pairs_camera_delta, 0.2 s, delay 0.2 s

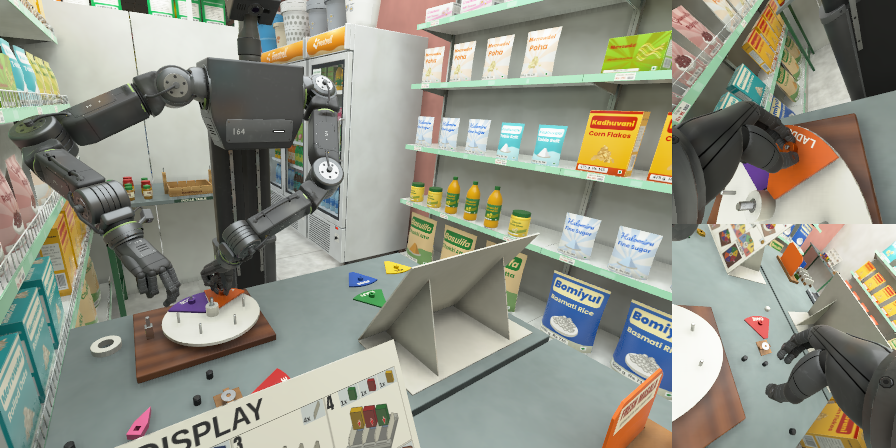R -338 138 656, -3 95 32, 91 16 -38, 38, tips 13 14 104, 20 64 105, 6 65 105, -9 34 55, -18 33 50. L -310 178 927, -3 94 35, 89 19 -42, 10, tips 13 -25 105, 20 -47 106, 5 -48 105, -9 -35 48, -18 -34 44. Base. Camera 540, 3 -95 -32

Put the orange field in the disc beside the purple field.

R: position x=+0 y=+0 z=+0 grip=+1 thumb thumb_x=+0 thumb_y=+0 thumb_z=+0 index index_x=+0 index_y=-1 index_z=+0 middle middle_x=+0 middle_y=-1 middle_z=+0 ring ring_x=+0 ring_y=+0 ring_z=-1 little little_x=+0 little_y=+0 little_z=+0 | L: position x=+0 y=+3 z=+1 rotation rx=-0.1 ry=+2.0 rz=+0.6 grip=-10 thumb thumb_x=+2 thumb_y=-10 thumb_z=-3 index index_x=-1 index_y=+6 index_z=-2 middle middle_x=+0 middle_y=+3 middle_z=-1 ring ring_x=+0 ring_y=+0 ring_z=+0 little little_x=+0 little_y=+0 little_z=+0 | base forward=+0 left=+0 turn_left=+0.0
